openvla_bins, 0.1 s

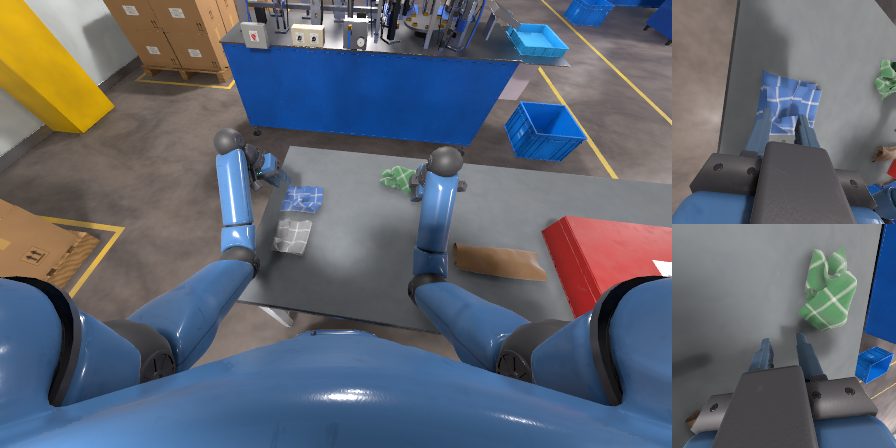R 271 -105 759, 4 19 98, 12 -98 18, 35. L -188 -149 781, 41 28 87, 91 -15 -38, 36. Base. Head 0 58. Camera 1482, 0 -53 -85

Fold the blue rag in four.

128 128 128 128 128 128 96 135 131 129 128 118 133 105 128 128 128 128 128
